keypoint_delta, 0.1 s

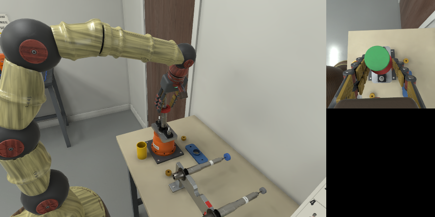R 16 416 733, -20 90 38, 89 1 45, 55. Camera 1506, 1 51 86, 100 -2 0

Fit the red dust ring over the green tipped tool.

R499551500510501504491500494
